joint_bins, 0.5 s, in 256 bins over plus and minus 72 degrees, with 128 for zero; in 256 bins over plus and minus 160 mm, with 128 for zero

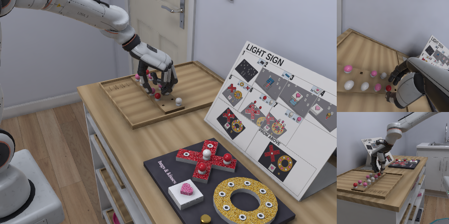R joints -19 13 106 -56 53 66, 649 108 66, 0 0 -100, 83 -56 0, 31, tips 21 40 176, 34 92 178, 9 92 178, -14 57 94, -31 55 85. Torso joints 386. Base. Camera 51 -742 639, 51 67 -54, 79 -61 0

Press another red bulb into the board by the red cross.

128 128 128 128 128 128 57 128 128 128 128 128 128 128 128 128 128 128 128 128 128 128 128 128 128 128
